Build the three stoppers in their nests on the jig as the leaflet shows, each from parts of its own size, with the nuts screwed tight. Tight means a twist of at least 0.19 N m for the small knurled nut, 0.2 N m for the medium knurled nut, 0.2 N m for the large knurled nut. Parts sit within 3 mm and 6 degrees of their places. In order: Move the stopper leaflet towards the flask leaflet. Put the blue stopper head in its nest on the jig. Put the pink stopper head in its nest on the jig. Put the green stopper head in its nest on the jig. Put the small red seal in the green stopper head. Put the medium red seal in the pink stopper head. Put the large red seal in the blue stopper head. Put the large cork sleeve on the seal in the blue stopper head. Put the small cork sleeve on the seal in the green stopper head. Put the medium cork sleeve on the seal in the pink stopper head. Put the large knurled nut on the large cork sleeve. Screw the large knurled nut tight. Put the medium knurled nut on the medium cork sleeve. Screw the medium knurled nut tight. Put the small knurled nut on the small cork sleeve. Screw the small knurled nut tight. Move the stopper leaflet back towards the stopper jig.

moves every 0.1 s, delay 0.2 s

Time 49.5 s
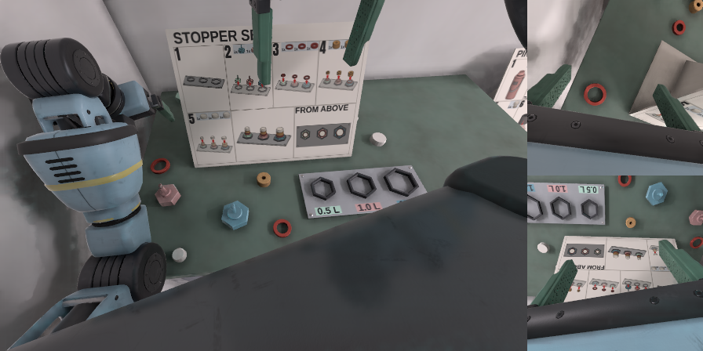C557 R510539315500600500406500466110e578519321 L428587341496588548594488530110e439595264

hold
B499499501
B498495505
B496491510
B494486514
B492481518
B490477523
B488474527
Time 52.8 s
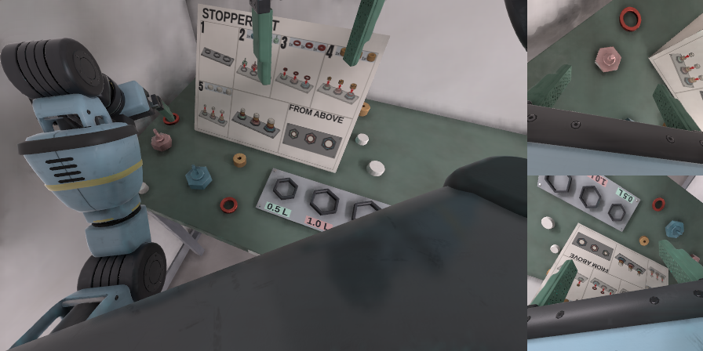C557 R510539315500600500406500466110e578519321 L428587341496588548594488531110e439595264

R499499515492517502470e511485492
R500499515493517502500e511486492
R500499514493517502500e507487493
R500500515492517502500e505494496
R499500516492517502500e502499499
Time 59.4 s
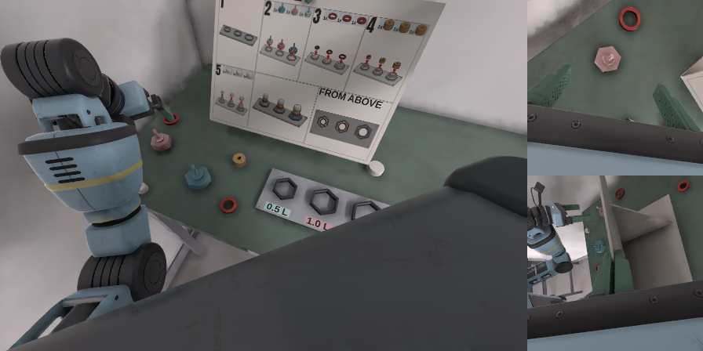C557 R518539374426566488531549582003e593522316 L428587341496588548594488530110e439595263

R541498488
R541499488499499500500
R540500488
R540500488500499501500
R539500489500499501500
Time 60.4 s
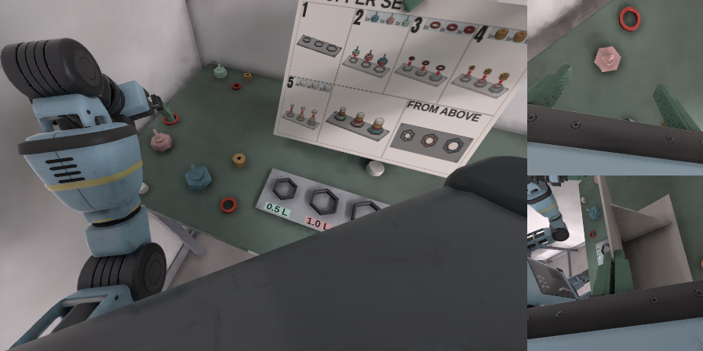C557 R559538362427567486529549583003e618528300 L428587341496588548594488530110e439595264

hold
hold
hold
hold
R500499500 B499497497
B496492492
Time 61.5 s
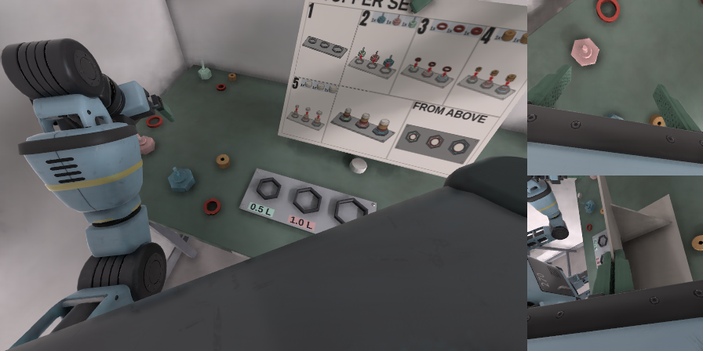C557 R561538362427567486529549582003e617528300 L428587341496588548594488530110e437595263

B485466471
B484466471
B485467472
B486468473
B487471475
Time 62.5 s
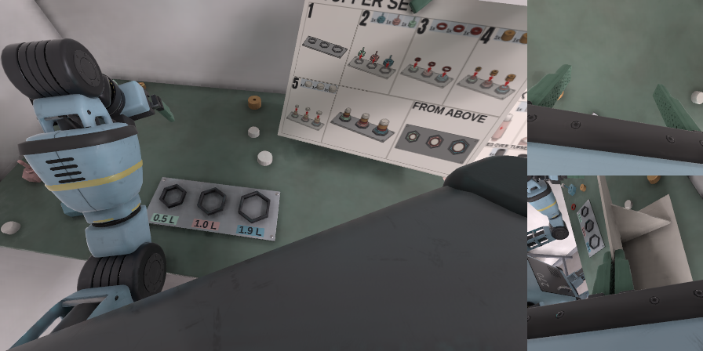C557 R561538362427567486529549583003e617528300 L428587341495588548594488531110e437595263

hold
hold
hold
hold
hold
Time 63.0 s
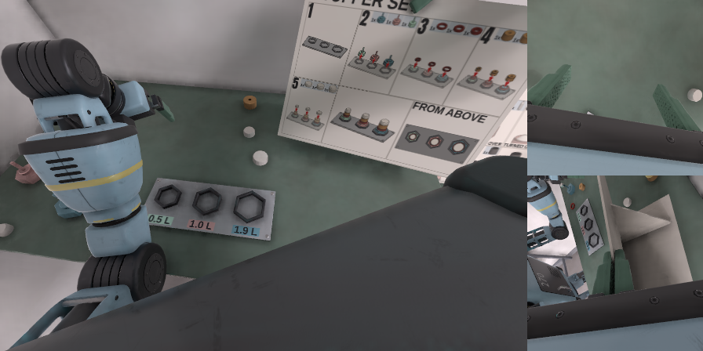C557 R561538362427567486529549583003e619528299 L428587341496588548594488531110e439595263

hold
R502505506
R505512512
R507515516499500500500
R509515517
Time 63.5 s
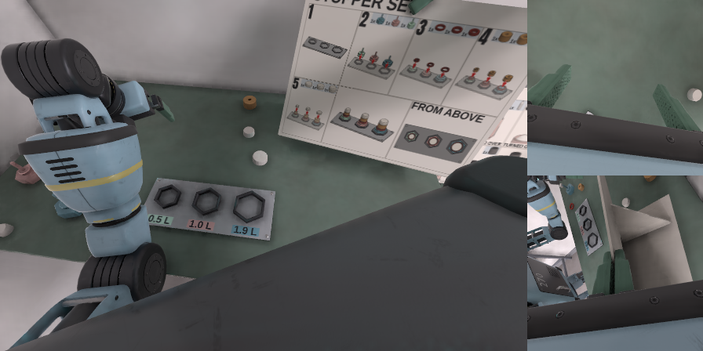C556 R561540364427567486529549583003e618528300 L428587341496588548594488531110e439595264

R508518516499500500500
R506519513
R503516507499500500500
R501511502
R500507500
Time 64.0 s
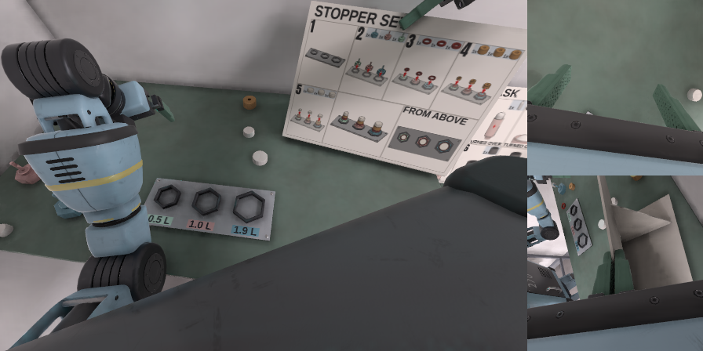C557 R565550372427566486529549582003e614530304 L428587341496588548594488531110e439595263

R500506500
hold
R501501500
hold
hold
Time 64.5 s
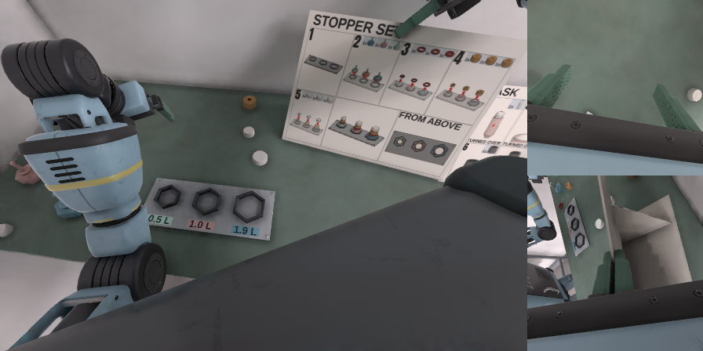C557 R565553372427566486529550582003e614532305 L428587341496588548594488531110e439595264

R500501500500500500540
R500501500500500500540
R500501500500499500540
R500500500500499500536
hold
hold
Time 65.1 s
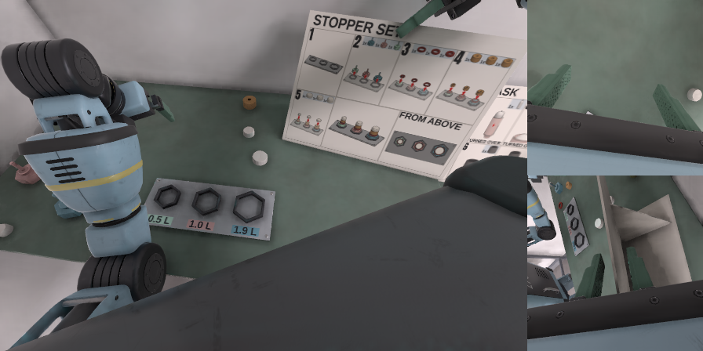C557 R565553372427566485529549582038e614532305 L428587341496588548594488531110e439595264

hold
Le486501499
Le472500498
Le468499497
Le468497497
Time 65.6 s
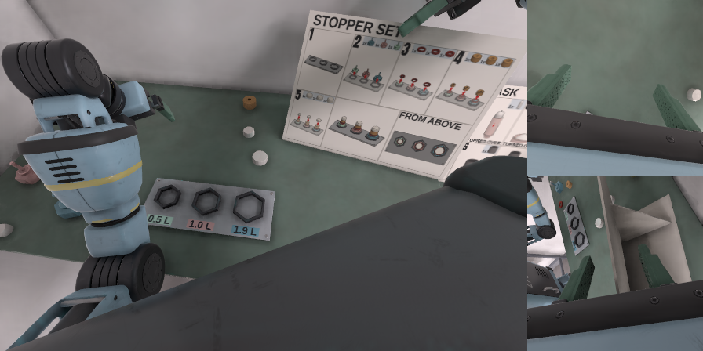C557 R565553372427566485528550582060e613532305 L428587341496588548594488531110e436596263

Le468495497
Le468492497
Le468490497
Le469488497
L500500500e470487497
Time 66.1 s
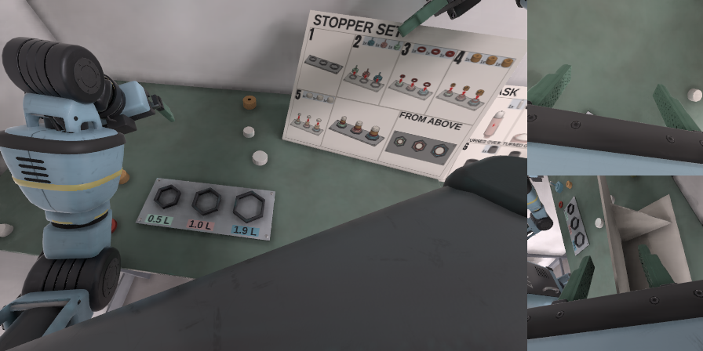C557 R565553372427566485528550582060e613532305 L428587341495588548594488531110e419593262

Le470485497
Le471483497
Le473481497
Le474479497
Le475477497
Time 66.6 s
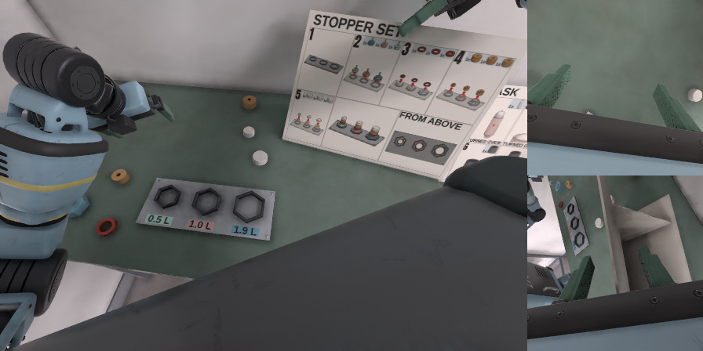C557 R565553372427566485528550582060e614532305 L428587341495588548594488531110e402585260

Le477476497
Le479475497
Le480473498
Le482472498
Le485472498
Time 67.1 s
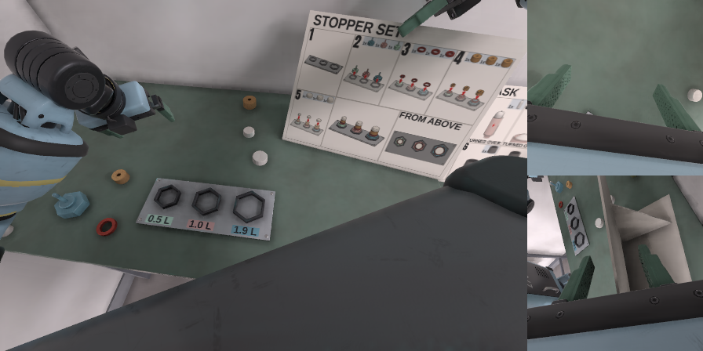C557 R565553372427566485528550582060e614532305 L428587341495588548594488531110e390573259

Le487471498
Le488470498
Le490470498
Le492470499
R500499500 L500500499500500500469e494470499
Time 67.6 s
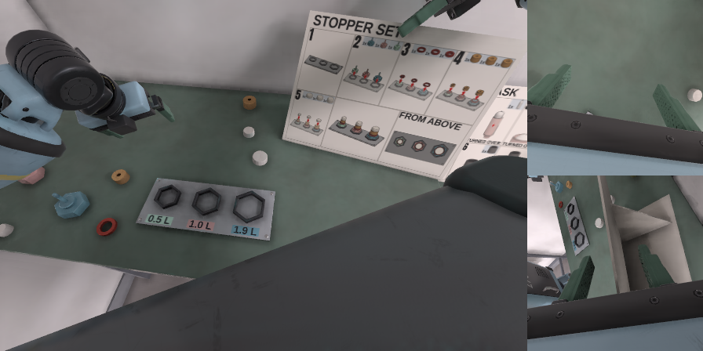C556 R565553372427566485528550582060e614532305 L428587341495588548594488531110e381557258

R502491501 L494500494498499499500e493480495
R504480502 L486499488496497498500e491491490
R506469501 L480502482494496498500e489497487
R507459498 L476503479493495498500
R502467484500500499500 L476504479492494498500
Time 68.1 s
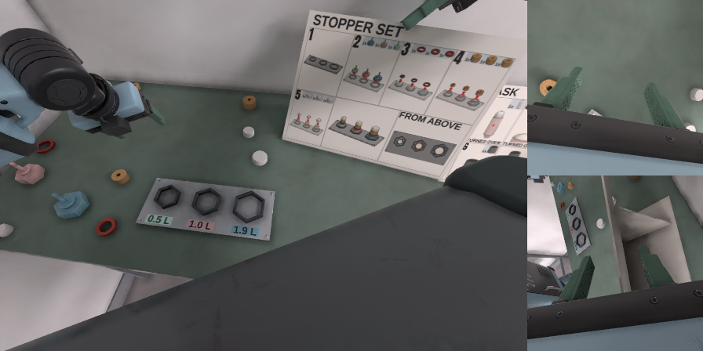C557 R566549373427566485528550582060e612530306 L425587339495589545594488533079e377545256

R494483469501500498500 L477504479492494498500
R490496459502499494500 L478503479493495498500
R487503455503497488500 L476501479493495498500
R486514457504496485500 L475501478492494498500
R487526463505496484500 L476502478492494498500
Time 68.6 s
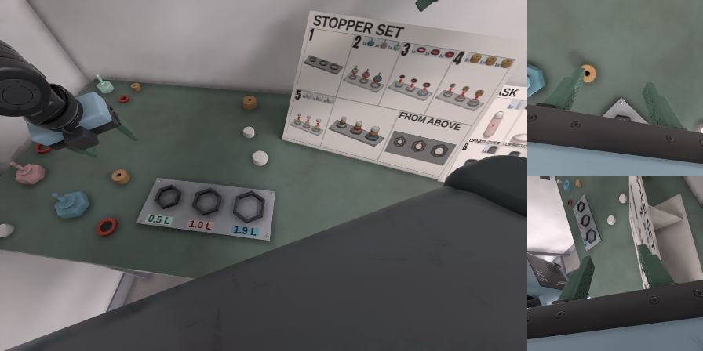C557 R565536361430570486530547583060e618527299 L412589327495594532589490544079e370545247

R491536468505496484500 L478502478492494498500e490496483
R493543473505496484500e509506488 L478500478492494498500
R495545476505496484500 L477500479492494498500
R496543478505496484500 L476502479492494497500
R496545479504496484500 L476506479492494497500e493497484
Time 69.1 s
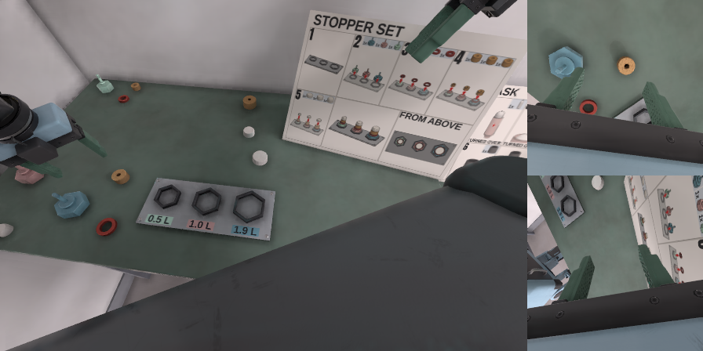C557 R559551342455589489536529589060e627531290 L399589315496598518583493555079e365543238

R495545480504496484500 L477508480492494498500e494496486
R495544480505496484500 L482511484493495499500
R494542482505497485500 L488514489495496499500
R495535486504497487500 L494511495497498499500
R496525490502498491500
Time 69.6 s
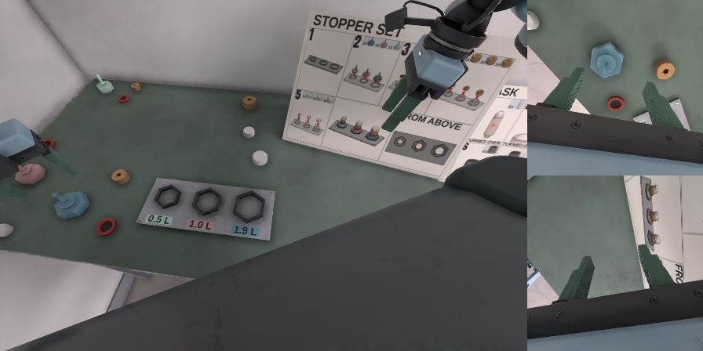C557 R557576330485599496535509593060e628534289 L387593305499600503577499564079e362543230

R498514493501499495500
R499505497
R500501499
L500500500
hold
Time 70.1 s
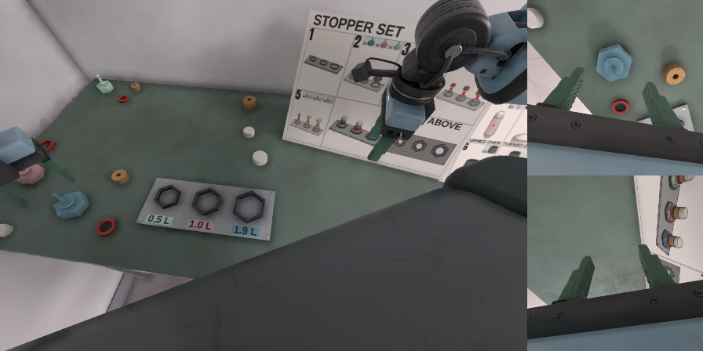C557 R555588325500600500533500594060e625535293 L385596303500600500575500566079e361544230

L500507500
L499516500
L499525500
L499530499
L500527500
L500519500
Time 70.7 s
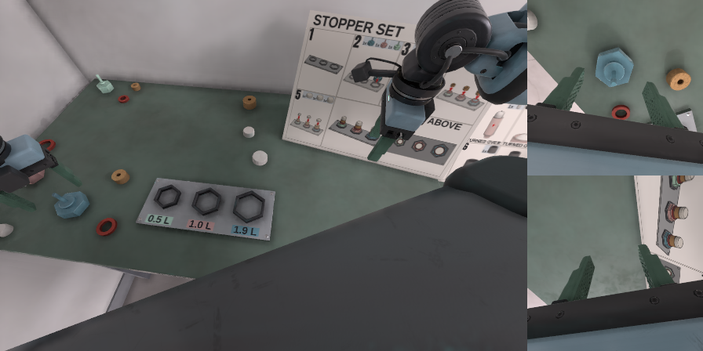C557 R555588325500600500533500594060e625535293 L385602303500600500575500566079e361547230

L501511500
hold
hold
L500500500500499500466
hold
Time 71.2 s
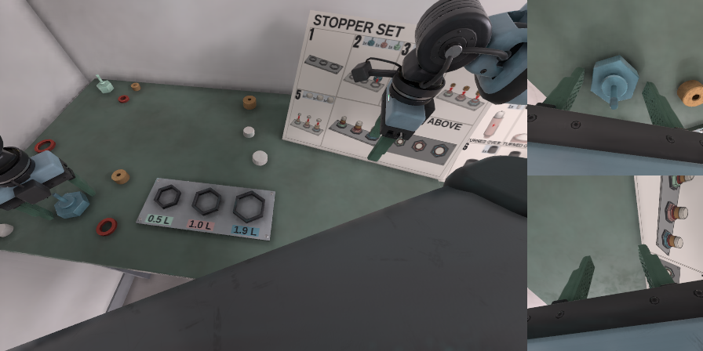C557 R555588325500600500533500594060e625535293 L385611303500600500575500566079e362550230

hold
hold
hold
hold
hold
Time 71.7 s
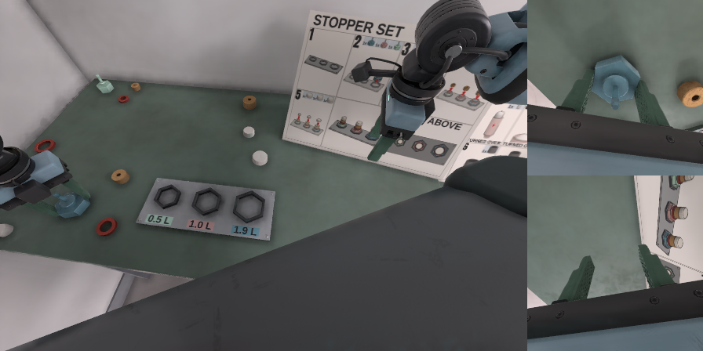C557 R555588325500600500533500594060e625535293 L385611303500600500575500566054e362550230

hold
L502490500
L506479500
R500500500 L520474500500499500500e501488506
L535477500499498500500e504489513
L545484499499498500500e507494518
L550492498500497500500
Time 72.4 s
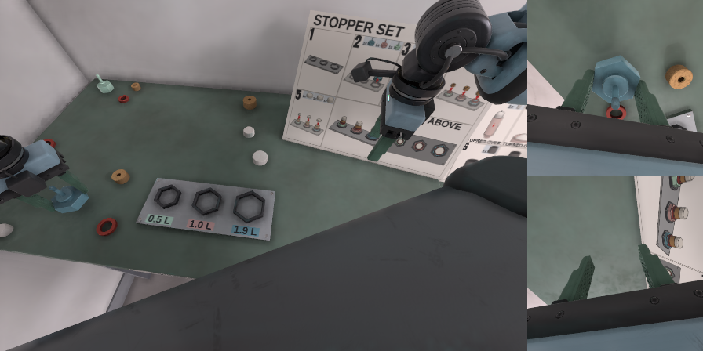C556 R555588325500600500533500594060e625535293 L392603303500600501574500567054e362547231

L553496499500497500500
L554497500500498499500
L553499500500498499500
L552501499500497500500e519501529
L551501499500497500500e522499530
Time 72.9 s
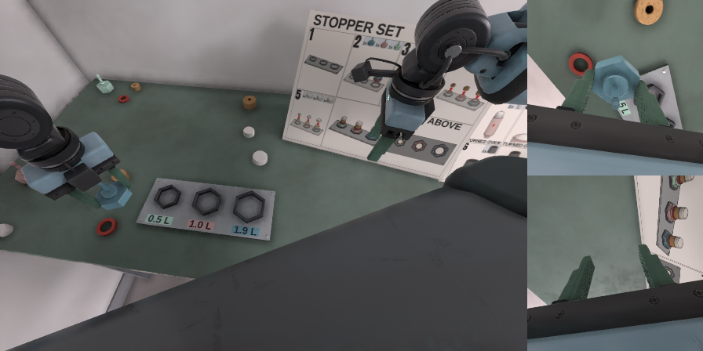C557 R555588325500600500533500594060e625535293 L420599303500600500571500571054e368547243

L550499499500497500500e524500530
L552499500e528502531
L554500501500498499500e532503532
Re500497500 L554502501500497499500e536503531
L554503499500497500500e538504529
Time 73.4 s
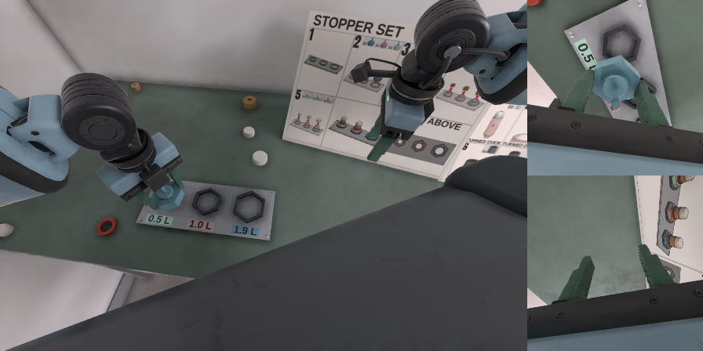C557 R555588325500600500533500594060e625535293 L448599302500600500567500574054e381548260

L553501499500497500500e539502526
L551501499500497500500e540502523
L549502500e540502520
L544505499500498499500e537502516
L528509500e524504509
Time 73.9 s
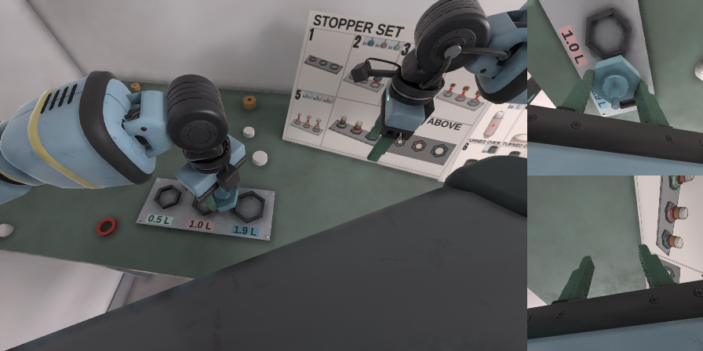C557 R555588325500600500533500594060e625534293 L477600302499600500563501578054e402549275

L512511501e510507503
L503509500
L500503500
hold
hold
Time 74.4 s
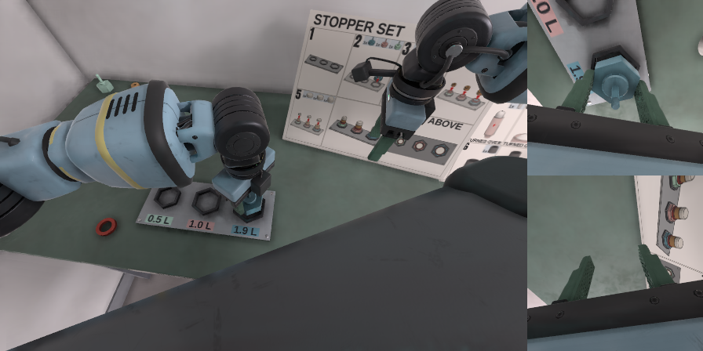C557 R555587325500600500533500594060e625534293 L488604301500600500562500579054e414551279

hold
L499501499500499500500
L499503498
L500504499
L500504500
L500504500
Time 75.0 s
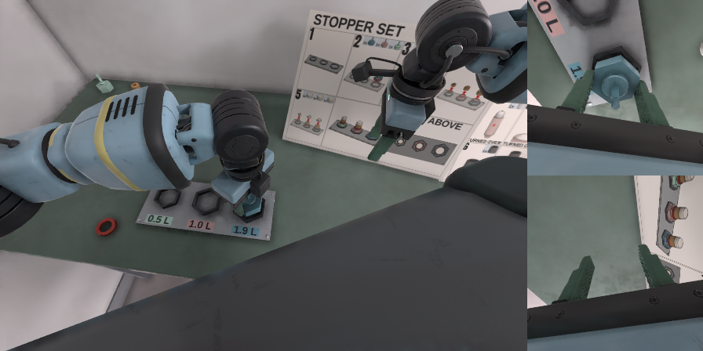C557 R555587325500600500533500594060e625534293 L487605301500600500561500579054e413551279

L500504500
L500504500
L500504500
L500505500
L500505500
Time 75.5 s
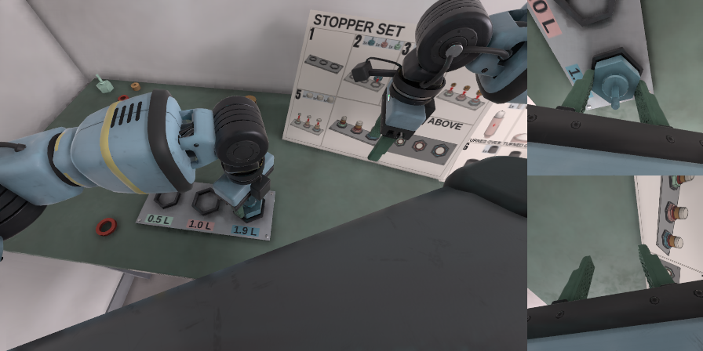C557 R555587325500600500533500594060e625534293 L487607301500600500561500579054e413553279

L500505500
L500504499
hold
hold
L500502500500500500515
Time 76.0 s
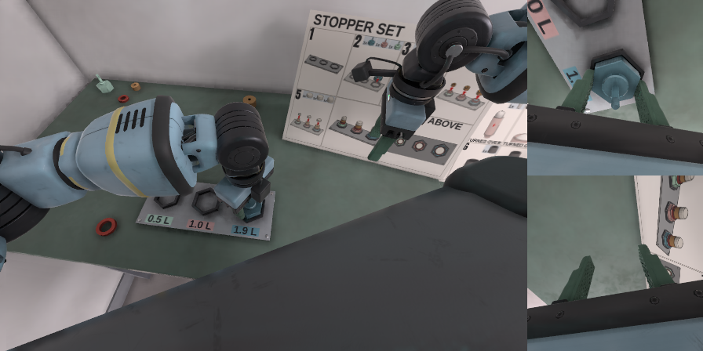C557 R555587325500600500533500594060e625534293 L487609301500600500561500579054e413554279

L500502500500500500512
hold
hold
L500498499
L499490499
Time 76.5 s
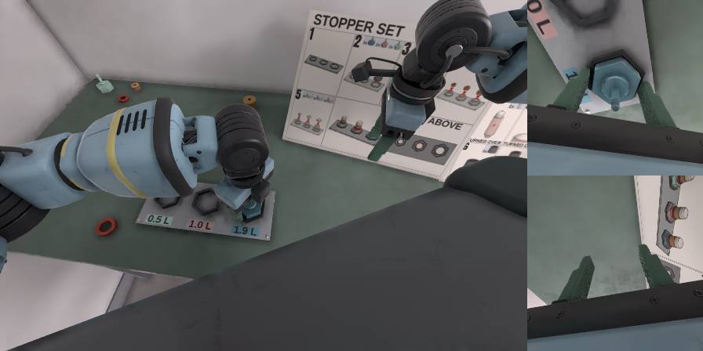C557 R555587325500600500533500594060e625534293 L487609301500600500561500579066e413554279

L498480499
L494471500500501500500
L487466503500501500505
L472474506499503500500
L458487507499505500500e467489486
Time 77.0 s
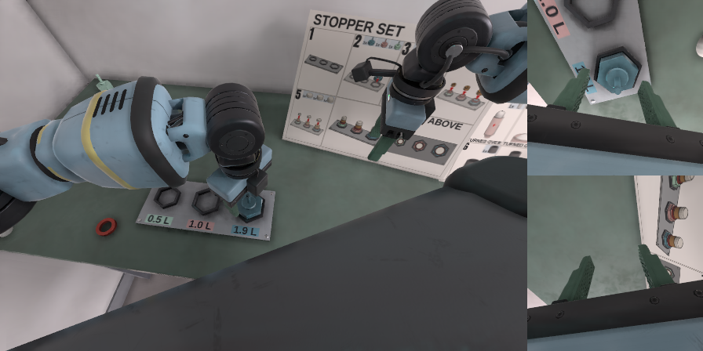C557 R555587325500600500533500594060e625534293 L485600301500600500562499579068e412550279

L450496509500505500500
L448499510500505500500
L448500510500505501500
L447499510500505501500
L447499508500505500500
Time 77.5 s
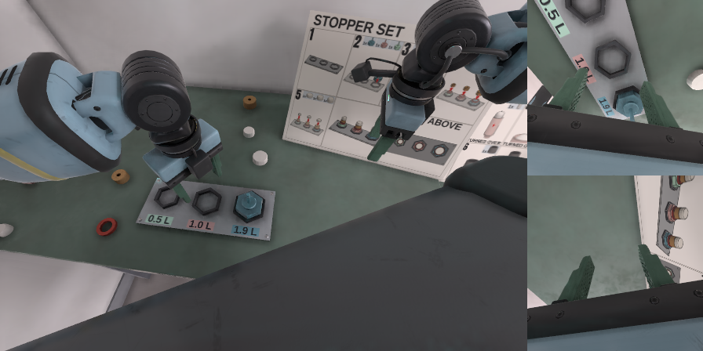C557 R555588325500600500533500594060e625534293 L461594306501600500568500573071e395546271

L447499507500505500500
L448499508500505500500e476495476
L449499509500505501500
L450498509500505501500
L451497508500505500500
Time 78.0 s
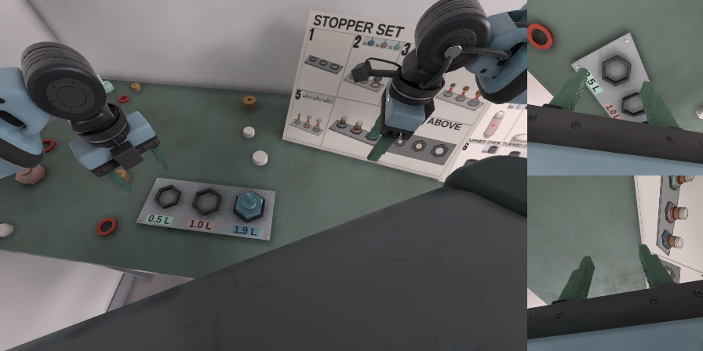C557 R555588325500600500533500594060e625534293 L432594311501600500575500566071e379546258

L450497509500505500500
L449498509500505500500
L449499509500505501500
L449500508500505501500e492495488
L449500510500505500500
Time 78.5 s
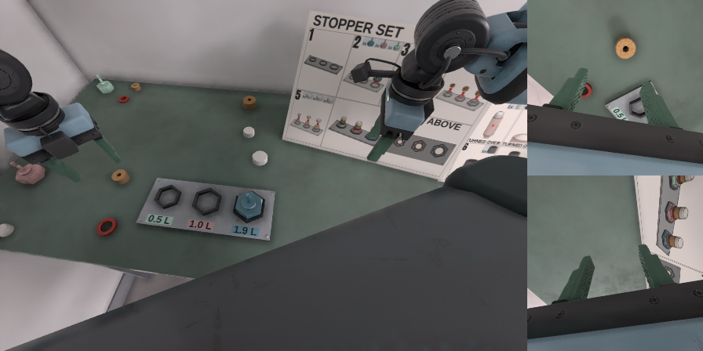C557 R555588325500600500533500594060e625534293 L404593316501600500581500559071e371545248

L449499511501505500500
L449499511501505501500
L448500509500505501500
L449500509500505500500
L450500508500505500500
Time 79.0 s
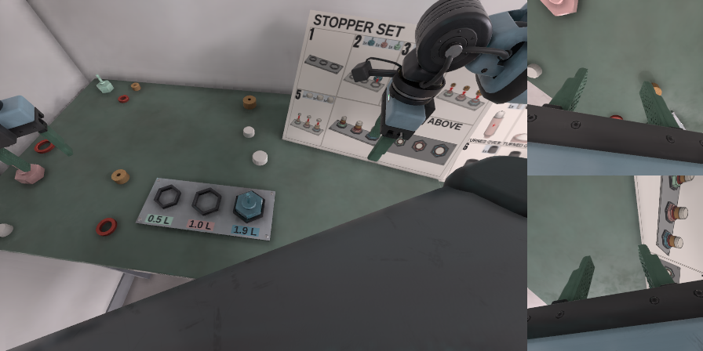C557 R555587325500600500533500594060e625534293 L376592321500600500586500550071e368543244

L453502507500505501500
L458505506500504501500
L472509504501503501500
L485510502501502501500
L494506501
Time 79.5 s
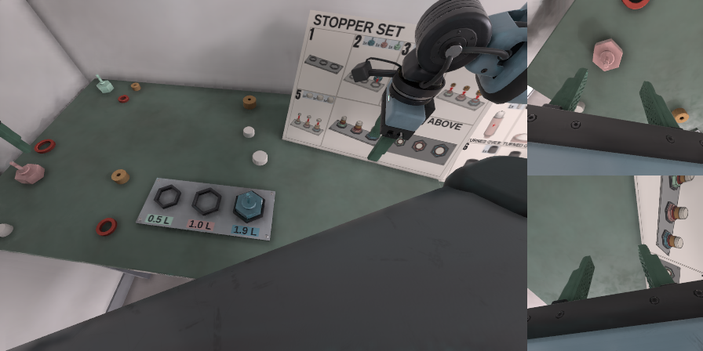C557 R555587325500600500533500594060e625534293 L351594324501600500590499543071e373543250

L499502501
L500500501
hold
hold
L500509500e500500501
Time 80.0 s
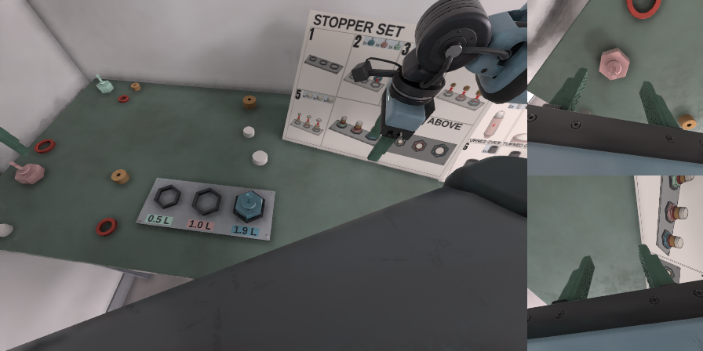C557 R555587325500600500533500594060e625534293 L348596325500600500591500542071e374544252

L499519500
L499528500
L500531500
L500525500
L500516500
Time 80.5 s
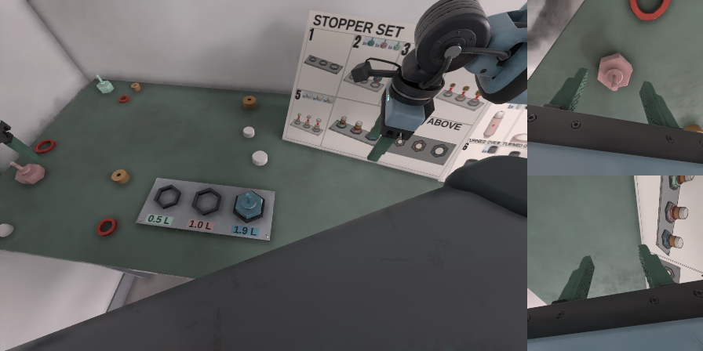C557 R555588325500600500533500594060e625534293 L348605325500600500591500542071e374546252

L501508500
hold
hold
L499500500500500500466
hold
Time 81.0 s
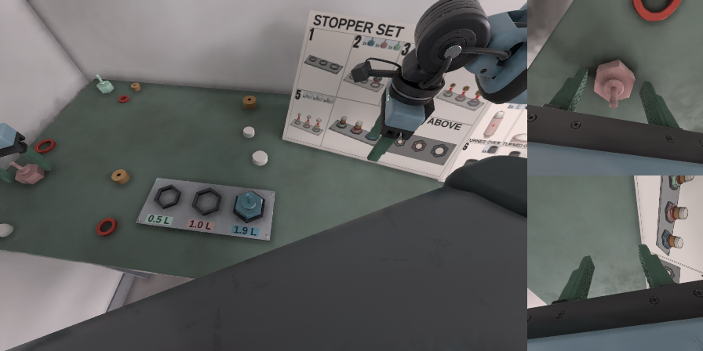C557 R555588325500600500533500594060e625534293 L348611325500600500591500542071e375550253

hold
hold
hold
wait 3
L501489499
L504478498500499500500
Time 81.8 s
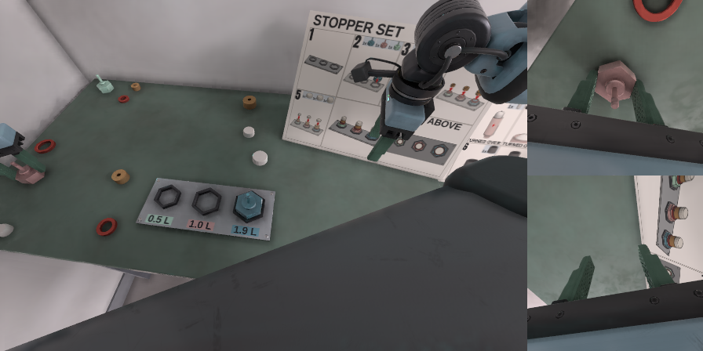C557 R555588325500600500533500594060e625534293 L348612325500600500591500542046e375550253

L516472496500497500500
L532475493499495500500
L545483492499494500500e488493482
L553493491500494499500e490496485
L555498491500494499500
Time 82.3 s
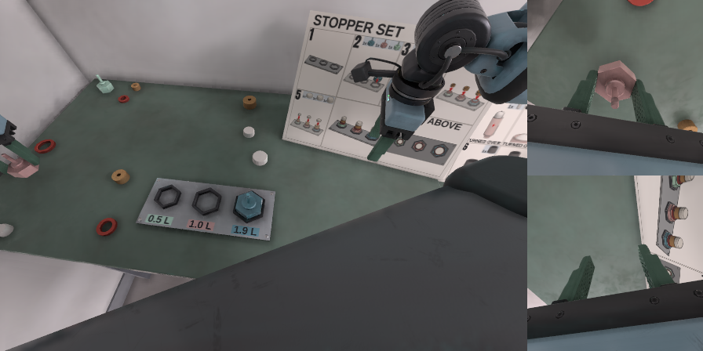C557 R555588325500600500533500594060e625534293 L355601323499600500589500546046e371546248

L554499491499494499500
L553499491499493499500
L554500492500493499500
L556502493500494499500e505501508
L557502493500494500500e508500513
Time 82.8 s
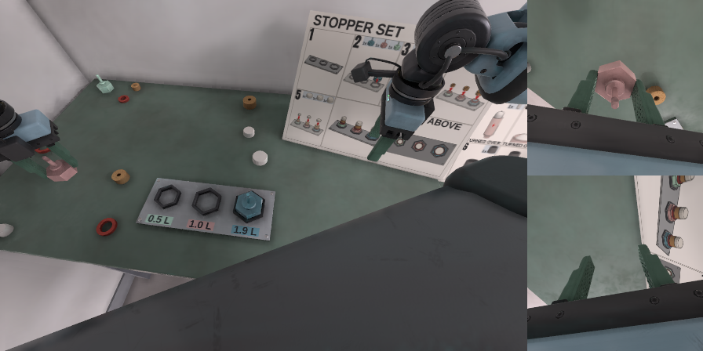C557 R555588325500600500533500594060e625534293 L384599318500600500583500556046e368546243

L555502492500494500500e509502514
L553503491499494499500e511504516
L552502491499494499500e513503518
L552501491500494500500
L552501491500494500500
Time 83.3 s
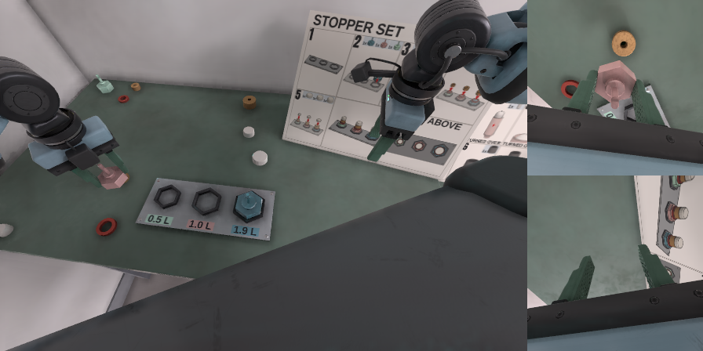C557 R555588325500600500533500594060e625534293 L414600314500600500576500565046e372547249

L552501491500494499500
L553500491500494499500
L553500490500494500500e526501524
L549503490500494500500e526501522
L543506491500495500500
